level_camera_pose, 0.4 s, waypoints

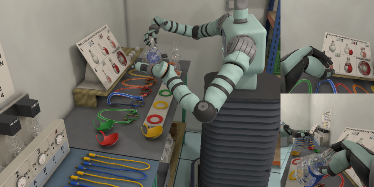R 48 516 1603, 18 68 -71, -83 -28 -48, 28, tips 12 18 104, 20 60 105, 6 58 105. L -32 543 1325, -17 42 89, 96 26 6, 10, tips 13 -28 104, 20 -51 105, 5 -51 105. Base. Camera 1596, -2 47 88, 100 5 0
R512629651518568429417472452028t500500500i500500500m500500500 L492636581483542589596526506010t500500500i500500500m500500500 B500500500

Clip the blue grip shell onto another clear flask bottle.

R531644655515593467442481421013t503525492i499485496m499489496 L481652557472574561592539495010
